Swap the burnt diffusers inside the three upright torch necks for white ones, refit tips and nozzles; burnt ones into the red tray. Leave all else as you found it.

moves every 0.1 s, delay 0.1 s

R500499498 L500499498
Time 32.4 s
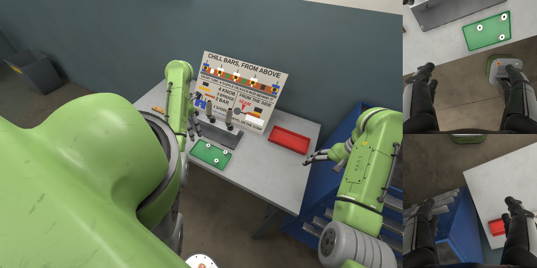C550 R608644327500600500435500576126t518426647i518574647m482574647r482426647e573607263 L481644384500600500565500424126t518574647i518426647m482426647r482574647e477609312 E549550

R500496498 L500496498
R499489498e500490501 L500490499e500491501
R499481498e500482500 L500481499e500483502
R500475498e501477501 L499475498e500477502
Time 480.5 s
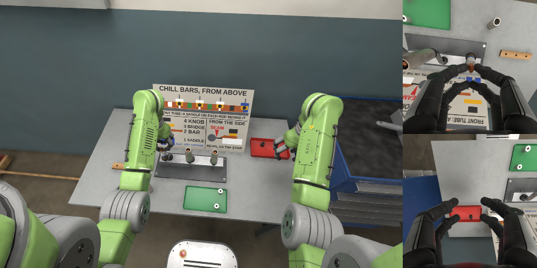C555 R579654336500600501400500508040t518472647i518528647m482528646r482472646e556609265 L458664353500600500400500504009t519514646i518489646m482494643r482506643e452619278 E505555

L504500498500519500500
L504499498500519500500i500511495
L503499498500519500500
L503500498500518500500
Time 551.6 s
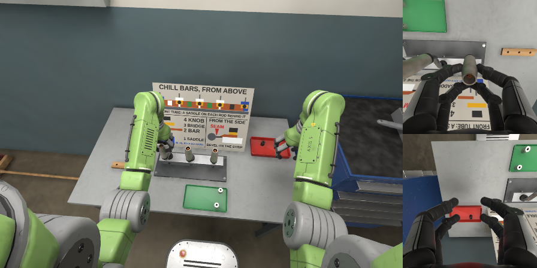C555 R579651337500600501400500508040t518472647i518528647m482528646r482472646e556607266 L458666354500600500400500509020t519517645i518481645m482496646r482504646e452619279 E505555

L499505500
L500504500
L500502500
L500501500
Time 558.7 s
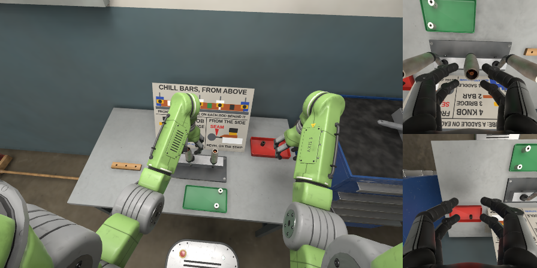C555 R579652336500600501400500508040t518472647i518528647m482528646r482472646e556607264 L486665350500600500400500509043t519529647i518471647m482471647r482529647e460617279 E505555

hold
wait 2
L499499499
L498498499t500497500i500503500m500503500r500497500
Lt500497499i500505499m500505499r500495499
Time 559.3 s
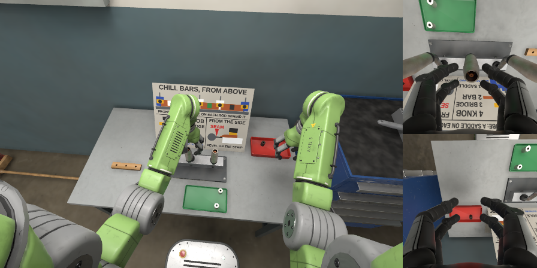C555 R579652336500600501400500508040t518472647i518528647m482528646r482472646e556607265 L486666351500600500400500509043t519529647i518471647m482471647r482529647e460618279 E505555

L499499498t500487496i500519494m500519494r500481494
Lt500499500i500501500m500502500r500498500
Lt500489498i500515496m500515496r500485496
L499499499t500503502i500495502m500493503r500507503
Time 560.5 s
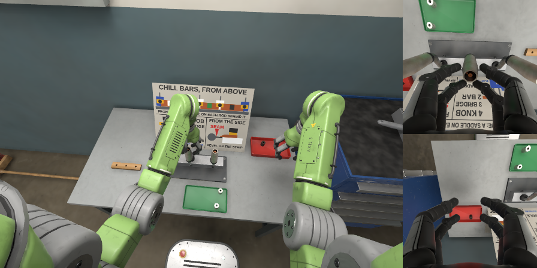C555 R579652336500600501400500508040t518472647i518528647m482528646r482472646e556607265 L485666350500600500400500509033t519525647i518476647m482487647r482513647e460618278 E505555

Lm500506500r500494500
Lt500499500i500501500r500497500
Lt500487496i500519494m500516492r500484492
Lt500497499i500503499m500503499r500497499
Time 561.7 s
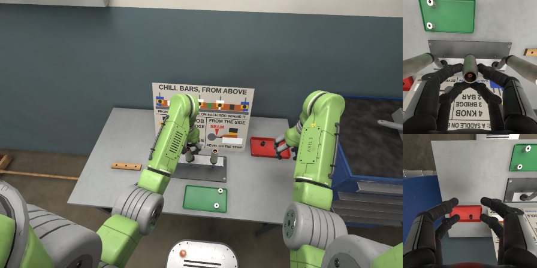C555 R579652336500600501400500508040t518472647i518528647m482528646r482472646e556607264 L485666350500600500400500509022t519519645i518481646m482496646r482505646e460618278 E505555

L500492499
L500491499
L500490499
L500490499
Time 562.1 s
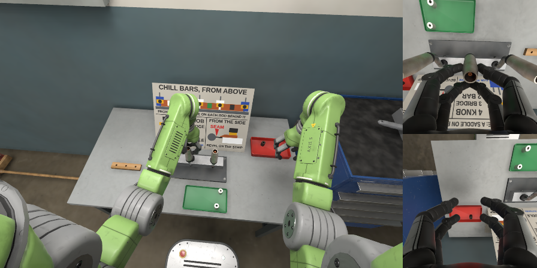C555 R579652336500600501400500508040t518472647i518528647m482528646r482472646e556607264 L485664350500600500400500509022t519519645i518481646m482496646r482505646e460617277 E505555

L499492499
L499495498
L499496499t499478490i500534482m500534477r500466477
L499495499t499484494i500526489m500526485r500474485
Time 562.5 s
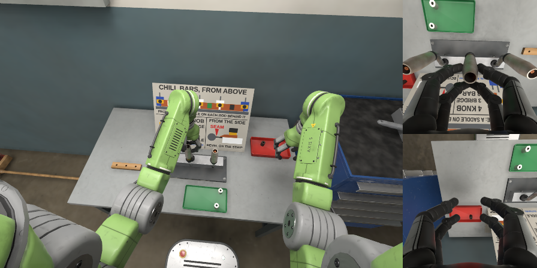C555 R579652336500600501400500508040t518472647i518528647m482528646r482472646e556607265 L485661351500600501400500509022t519519645i518481646m482496646r482505646e460616279 E505555

L499494498t499489496i500520492m500520489r500479489
L499494498t500485495i500524490m500525486r500475486
L500495498t500481492i500528487m500529482r500471482
Lt500478490i500532484m500532478r500467478
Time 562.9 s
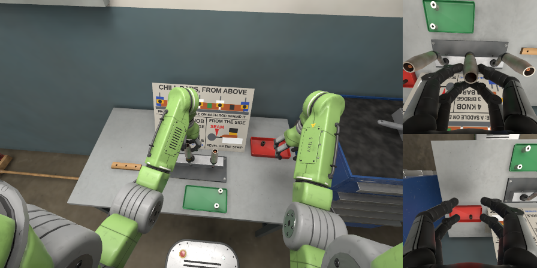C555 R579652336500600501400500508040t518472647i518528647m482528646r482472646e556607264 L485659350500600500400500509023t518520646i518482646m482495646r482505646e460615279 E505555

Lt500475488i500535481m500536475r500464475
Lt500472486i500538478m500539471r500461471
Lt500471485i500540476m500540469r500460469
L499498499t500474487i500537479m500537473r500463472
L499496499t500477489i500534482m500534476r500465476
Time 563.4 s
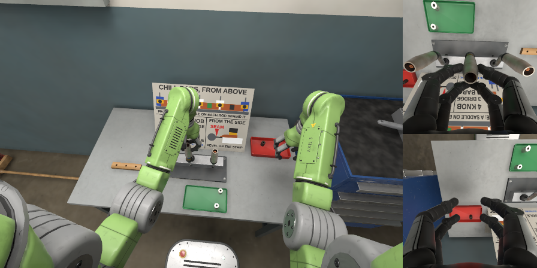C555 R579652336500600501400500508040t518472647i518528647m482528646r482472646e556607264 L485659350500600500400500509021t518519645i518482646m482496646r482505646e460614279 E505555

L499493499t500478490i500532483m500533477r500467477
L500490498t500479491i500531484m500531479r500468479
L500486498t500480491i500530485m500531480r500469480
L500483498t500480492i500529486m500530481
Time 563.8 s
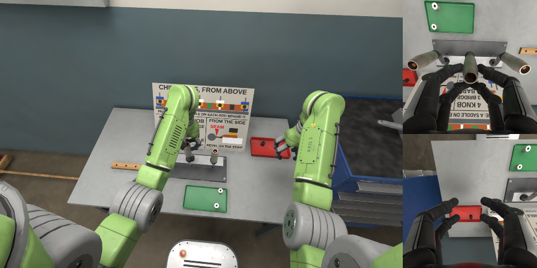C555 R579652336500600501400500508040t518472647i518528647m482528646r482472646e556607264 L485656350500600500400500509022t518519645i518482646m482496646r482505646e460613279 E505555

L500478499t500481492m500529481r500470481
L499474499
L494473500i500528487m500529482
L487474500r500471482
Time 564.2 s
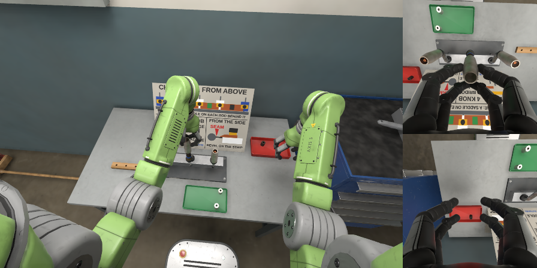C555 R579652336500600501400500508040t518472647i518528647m482528646r482472646e556607264 L485647350500600500400500509022t518519646i518482646m482496646r482505646e460608280 E505555

L477480500499500500500
L466490499t500481492
L460498499e488502497
L460501499e488505498
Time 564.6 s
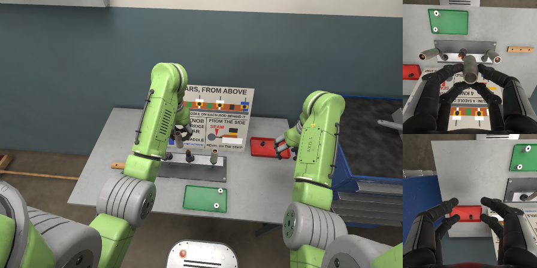C555 R579652336500600501400500508040t518472647i518528647m482528646r482472646e556607264 L476639350500600500400500509022t518519646i518482646m482496646r482505646e457602279 E505555

Re500500501 L461500500e489504499
Re500498501 L462498501e489502501
L461500500
L460502498
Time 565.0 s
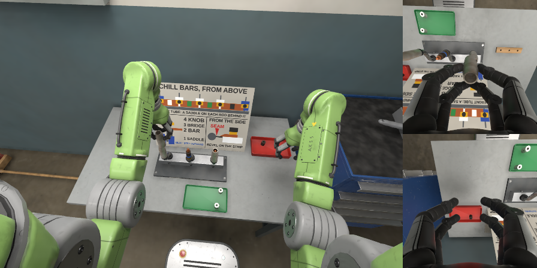C555 R579651336500600501400500508040t518472647i518528647m482528646r482472646e556606265 L459638351501600500400501509022t518519646i518482646m482496646r482505646e452603278 E505555

L462509496
L466517496
L469523496i499527487m500528482
L471524495
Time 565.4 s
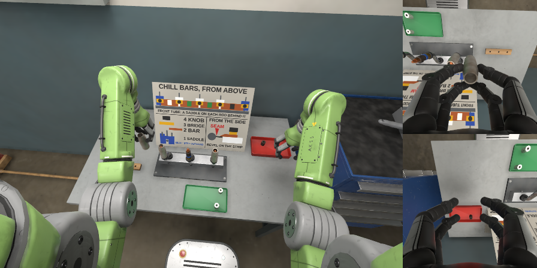C555 R579651336500600501400500508040t518472647i518528647m482528646r482472646e556606265 L443643350501600499400501509022t518519646i518482646m482496646r482505646e448605277 E505555

L472524494e493512495
L472524494
L478527493i499527487
L488531490i499527487
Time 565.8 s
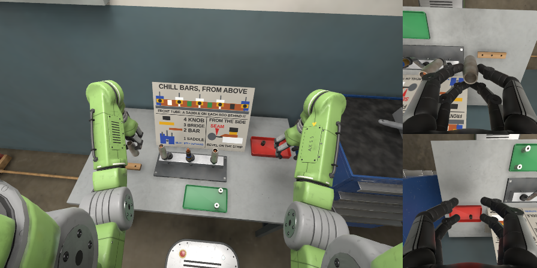C555 R579651336500600501400500508040t518472647i518528647m482528646r482472646e556606264 L430654348501600499400501509022t518519646i518482646m482496646r482505646e444611275 E505555

L498534486i499527487
L504535485i499527487
L507535484i499527487
L508535484i498527487
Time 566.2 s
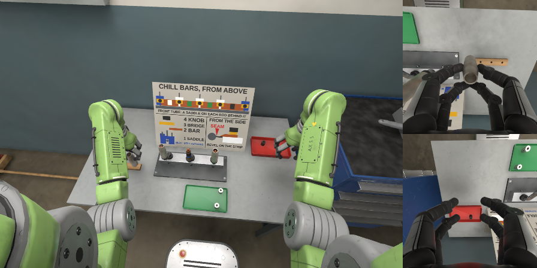C555 R579651336500600501400500508040t518472647i518528647m482528646r482472646e556606265 L428669343500600499400500509022t518519646i518482646m482496646r482505646e445620270 E505555

L508535486i498527487
L507534489i498527487
L505531492500499500500i498527487
L504528495i498527487
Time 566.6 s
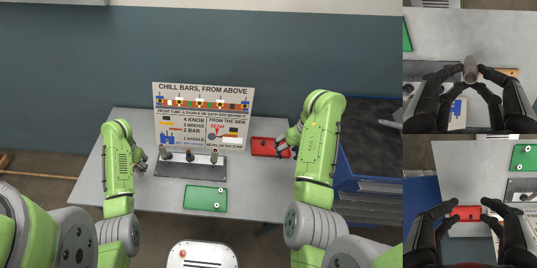C555 R579651336500600501400500508040t518472647i518528647m482528646r482472646e556606265 L431684338500600499400500509022t518519646i518482646m482496646r482505646e447627263 E505555

L503524496i498527487
L502520496i498527487
L501516497i498527487
L500513497i498527487
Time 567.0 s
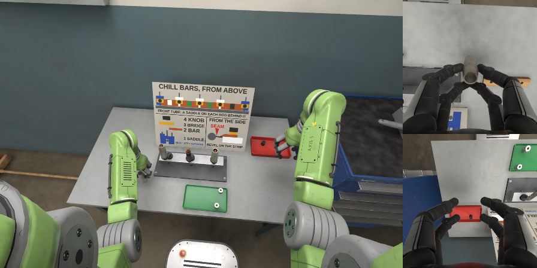C555 R579651336500600501400500508040t518472647i518528647m482528646r482472646e556606265 L432696336500600499400500508022t518519646i518482646m482496646r482505646e448631261 E505555

L500509498i498527487
L500505498i498527487
Li498527487
L500500499i498527487
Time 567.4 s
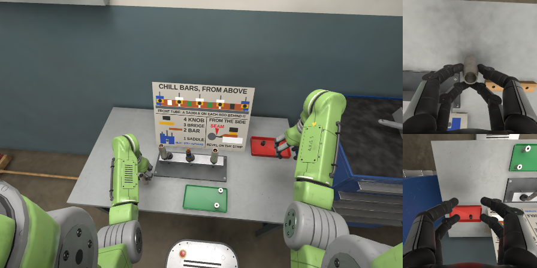C555 R579651336500600501400500508040t518472647i518528647m482528646r482472646e556606265 L432700336500600499400500508022t518519646i518482646m482496646r482505646e448632261 E505555

Li498527487
Li498527487
Li498527487
Li498527487
L500500498i498527487
L500501498i497527487
L500501499i497527487
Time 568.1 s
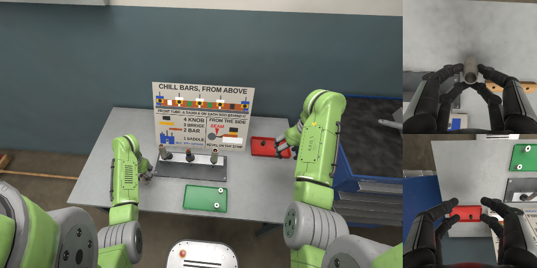C555 R579651336500600501400500508040t518472647i518528647m482528646r482472646e556606265 L432701336500600499400500508022t518519646i518482646m482496646r482505646e448632260 E505555

L500501500i497527487
L500501499i497527487
L500501499i497527487
L500501499i497527487
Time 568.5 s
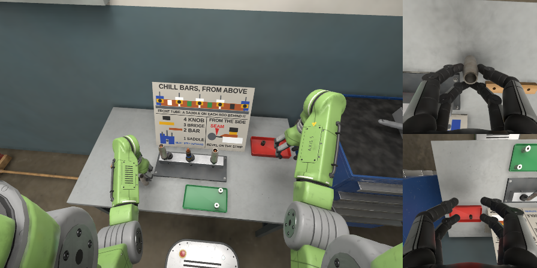C555 R579651336500600501400500508040t518472647i518528647m482528646r482472646e556606265 L432702336500600499400500508022t518519646i518482646m482496646r482505646e448633261 E505555

L500502499i497527487
L499502499i497527487
L499501499i497527487
L500499499i497527487
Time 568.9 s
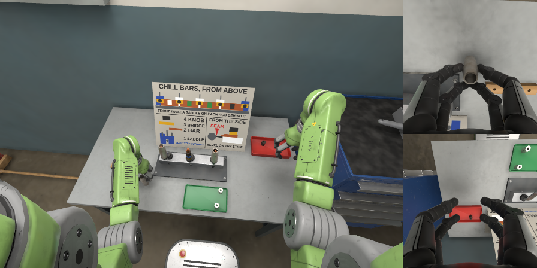C555 R579651336500600501400500508040t518472647i518528647m482528646r482472646e556606265 L432703336500600499400500508022t518519646i518482646m482496646r482505646e447633261 E505555

Li497527487
Li497527487
Li497527487
Li497527487
Li497527487
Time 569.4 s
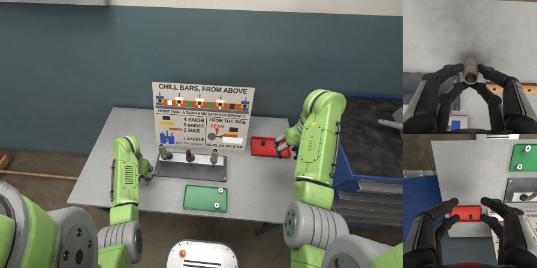C555 R579651336500600501400500508040t518472647i518528647m482528646r482472646e556606265 L432703336500600499400500508022t518519646i518482646m482496646r482505646e448633261 E505555

Lt500490496i498516494m500517491r500483491
Lt500499500i500502500m500502500r500498500
Lt500501500i500499500m500499500r500501500
Lt500501500i500499500m500499500r500501500
Lt500502499i500499499m500499499r500501499
Li500498499m500498499r500502499
Lt500508500i500492500m500489499r500511499
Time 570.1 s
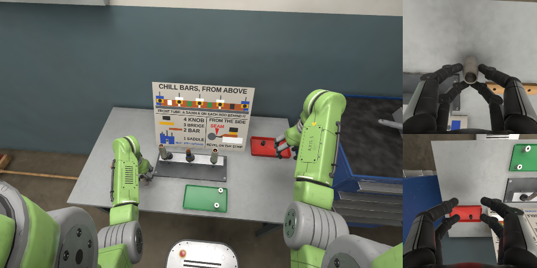C555 R579651336500600501400500508040t518472647i518528647m482528646r482472646e556606265 L432702336500600499400500508028t518522646i518479646m482493647r482508647e448633261 E505555

Lt500514501i500486501m500478500r500522500
Lm500478500r500521500
Lt500505500i500494500
Lt500499500i500499500m500493500r500507500
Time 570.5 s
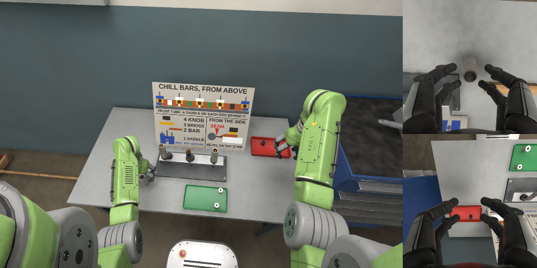C555 R579651336500600501400500508040t518472647i518528647m482528646r482472646e556606265 L432703336500600499400500508053t518535646i518467646m482473646r482528646e448633261 E505555

Lt500497500i500502500
hold
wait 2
L499497499
L499494499
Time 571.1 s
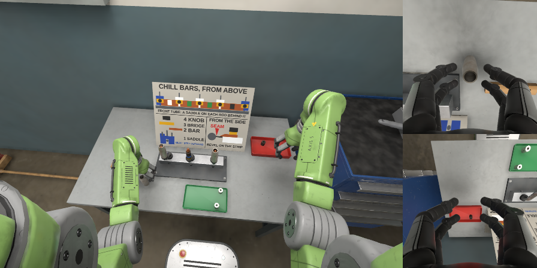C555 R579651336500600501400500508040t518472647i518528647m482528646r482472646e556606265 L432703336500600499400500508049t518533646i518468646m482469646r482532647e448633261 E505555

L500492500
L500491500500501500500t500499500i500502500m500502500r500497500
L501490500500504500500t500495500i500508499m500508499r500491499
L501489501500507500500t500499500i500500501m500499500r500500501
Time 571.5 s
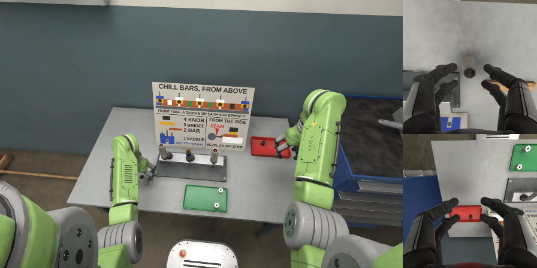C555 R579651336500600501400500508040t518472647i518528647m482528646r482472646e556606265 L432700336500600499400500509048t518532646i518468646m482469646r482532647e448632261 E505555

L501488501500510500500i500498500r500503500
L501488501500512500500m500496500r500504500
L501487501500512500500m500499501
L500486502500513500500
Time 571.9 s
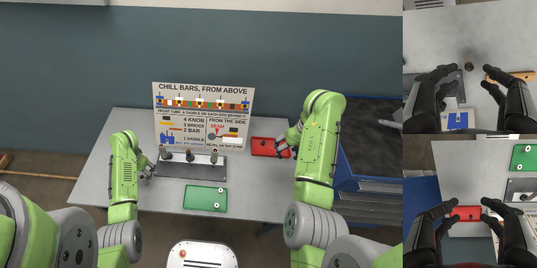C555 R579651336500600501400500508040t518472647i518528647m482528646r482472646e556606265 L432695336500600499403500523046t518531646i518469646m482469646r482531647e448631261 E505555

L499486503500514500500
L499485505500514500500t500499500i500502500m500503499r500497500
L498485506500514500500i500501500m500501499r500499500
L498484506500515500500i500502500m500503499r500498500
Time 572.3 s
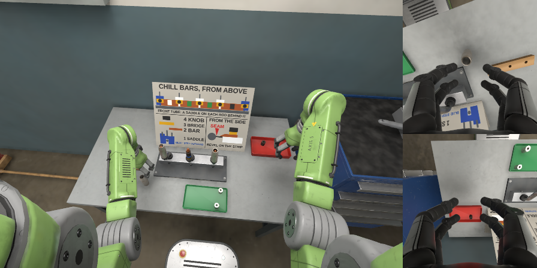C555 R579651336500600501400500508040t518472647i518528647m482528646r482472646e556606265 L432688338500600500409500542047t518531646i518469646m482469647r482531646e447628263 E505555

L499484507500515500500i500500501m500499500r500501500
L500484507500516500500
L500483507500516500500
L501482507500516500500t500499500m500500501r500499500
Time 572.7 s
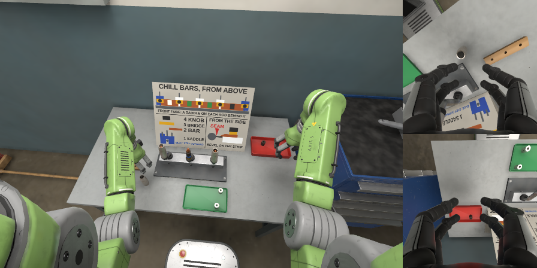C555 R579651336500600501400500508040t518472647i518528647m482528646r482472646e556606265 L432682341500600500422500562045t518531646i518470647m482470646r482530646e447625266 E505555

L502481507500516500500i500501499r500499500
L503481507500516500500i500504499m500502500r500498500
L504481506500517500500i500501499m500501499r500499500
L505481505500517500500t500499500i500502500m500503499r500498500
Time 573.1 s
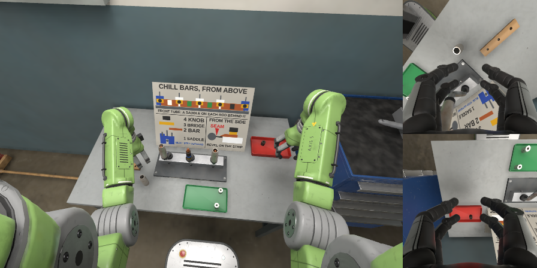C555 R579651336500600501400500508040t518472647i518528647m482528646r482472646e556606265 L433674345500600500439500580043t518530646i518471646m482470647r482529646e446621269 E505555

L507480504500517500500i500499500m500500501r500500501
L508479504500518500500i500501500m500501500r500498500
L510479504500518500500i500499500m500499500r500501500
L511480503500518500500i500500501m500501500r500500499
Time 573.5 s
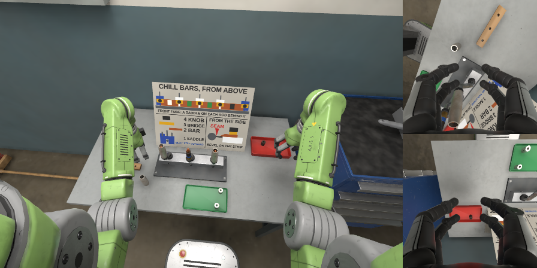C555 R579651336500600501400500508040t518472647i518528647m482528646r482472646e556606265 L435665347499600500463500593041t518529646i518472646m482472647r482528647e447616272 E505555

L512480502499518500500t500499500
L513480501499518500500i500502500m500502500r500498500
L515481500500518499500t500494499i500510497m500509498r500490498e503492503
L517482499500518499500t500499500i500503499m500502499r500499500e504495503
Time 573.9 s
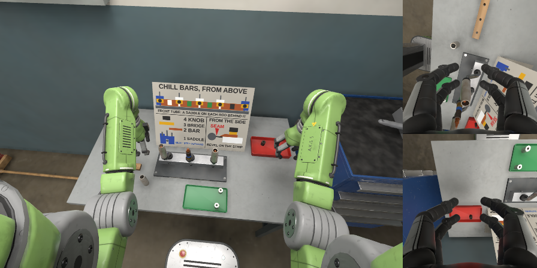C555 R579651336500600501400500508040t518472647i518528647m482528646r482472646e556606265 L441657349499600500490500599041t518528646i518472647m482473647r482528646e448610274 E505555

L518483499500518500500i500498501m500498501e504496503
L518485499500518500500i500496501m500496501r500504501e505497503
L519488497500518500500e505498502
L519488497500518500500e505496501
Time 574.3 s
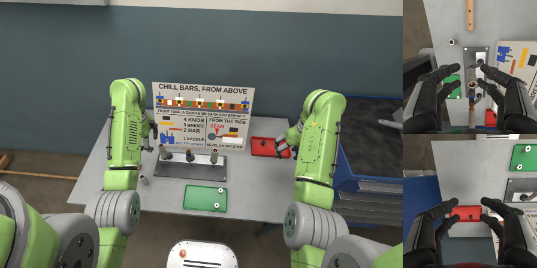C555 R579651336500600501400500508040t518472647i518528647m482528646r482472646e556606265 L448649348499600500517500598037t518527646i518474647m482474647r482526646e450609274 E505555

L519489496500518499500e505495500
L520490495500518499500t500499500i500502500m500503500r500498500e505496500
L521492494500518500500t500494499i500509498m500509498r500491498e505498500
L521493495500518500500t500499500i500502500m500502500r500498500e505498500
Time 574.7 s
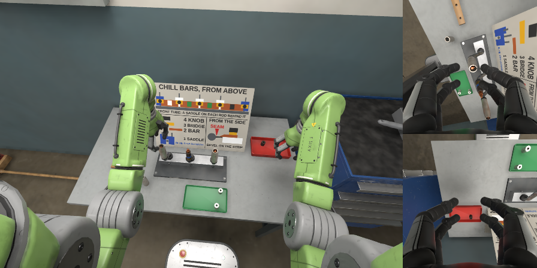C555 R579651336500600501400500508040t518472647i518528647m482528646r482472646e556606265 L457646347500600500544500590037t518527646i518474646m482474647r482526646e452608274 E505555

Re500501501 L520494495500518500500i500498501m500498501r500502501e505497500
L520495495500518500500t500502501i500496501m500496501r500504501e505498500
L520497495499518499500e505500501
L519499495499517499500e505501501
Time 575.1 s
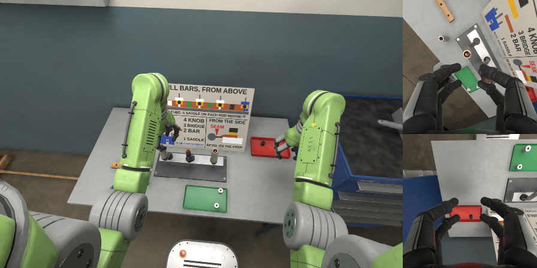C555 R579651336500600501400500508040t518472647i518528647m482528646r482472646e556607265 L466643345499600501567500574034t518525646i518475647m482476647r482525646e454607273 E505555

L518501495500517500500
L517501495500517500500t500499500i500501500r500499500
L516502495500517499500
L515503496500516499500m500501500
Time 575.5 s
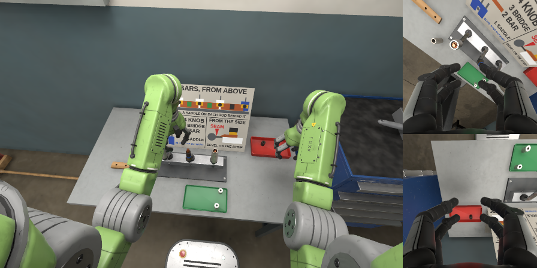C555 R579651336500600501400500508040t518472647i518528647m482528646r482472646e556606265 L474643343499600500584501554035t518525647i518475647m482475647r482525646e456607273 E505555

L515505496500516500500
L514507496500516500500
L513509497500516499500
L510511497501515499500t500499500
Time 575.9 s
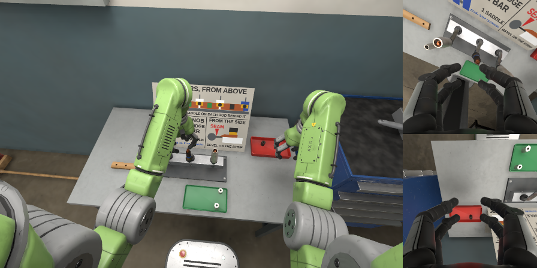C555 R579651336500600501400500508040t518472647i518528647m482528646r482472646e556606265 L481646342499600500595501532033t518525647i518476647m482476647r482524646e458607273 E505555

L507512497501515500500
L504513497500514500500
L502513497500514500500
L500513498500514500500i500501500m500501500r500499500
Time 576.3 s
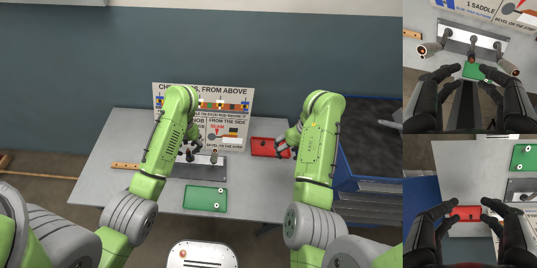C555 R579651336500600501400500508040t518472647i518528647m482528646r482472646e556606265 L484651341499600500600501509032t518524647i518476647m482476647r482524646e458610272 E505555

L499512498500513499500
L498510499501513499500
L497510499501513500500
L497510499500511500500
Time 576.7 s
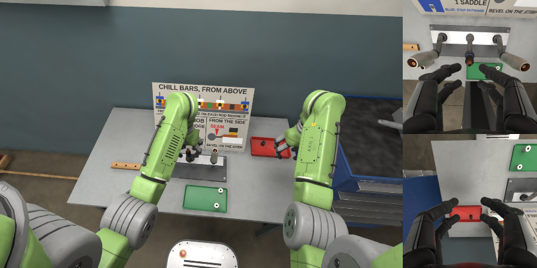C555 R579651336500600501400500508040t518472647i518528647m482528646r482472646e556606265 L484656341500600500599500488032t518524647i518476646m482476647r482524646e458613271 E505555

L498509500500508500500
L499507500500504500500t500499500
L499506499
L499504499
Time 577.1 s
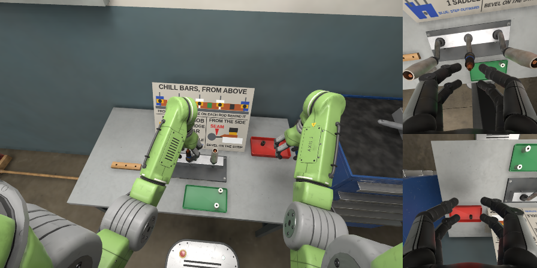C555 R579651336500600501400500508040t518472647i518528647m482528646r482472646e556606265 L484661341500600500597500476031t518523647i518476646m482477647r482524646e458614271 E505555

hold
L500500499
hold
L499500499500501500500
hold
